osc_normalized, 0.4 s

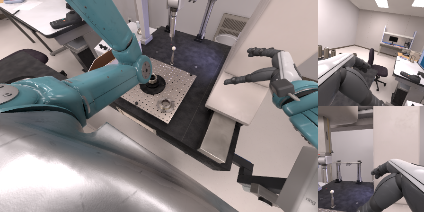R 515 -37 327, 40 70 -58, 90 -18 40, 96, tips 15 -12 123, 21 106 124, 4 106 125. L 345 507 477, 58 60 -55, 64 -75 -15, 96, tips 15 12 123, 21 -106 124, 4 -106 125. Camera 158 35 547, 43 26 -86, 52 -85 0

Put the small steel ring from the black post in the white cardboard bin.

[0.000, 0.000, 0.000, 0.000, 0.000, 0.000, -1.00, 0.000, 0.000, 0.000, 0.000, 0.000, 0.000, 0.000, 0.000, 0.000, 0.087, -0.024, -0.070, -0.014, 0.023, -0.083, -0.75, 0.000, -0.069, 0.006, 0.000, 0.069, 0.006, 0.000, 0.075, 0.000]
